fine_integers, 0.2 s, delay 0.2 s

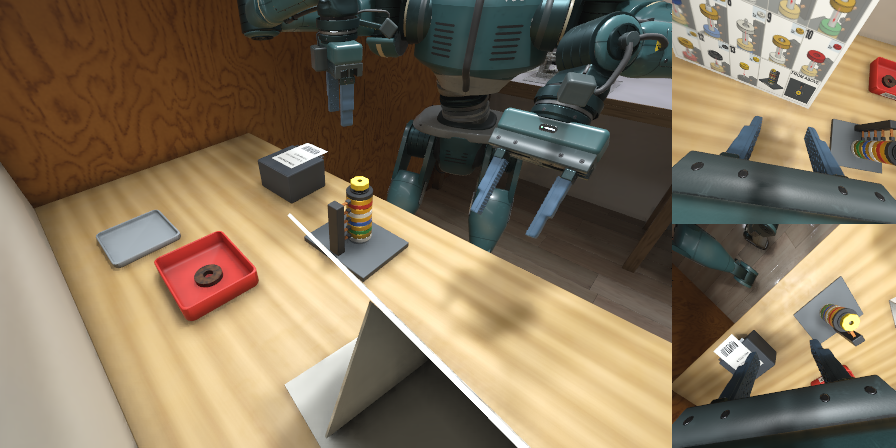R 416 -180 220, 0 0 -100, 73 68 0, 70. L 586 130 184, 54 -20 -82, -34 -94 0, 60. Base. Camera 981 94 443, -70 -36 -62, -44 90 -3
41628,-18046,21973,-12538,-28794,18,7012,58569,13016,18442,28520,-5065,9032,5966,0,0,0

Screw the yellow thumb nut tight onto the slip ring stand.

done
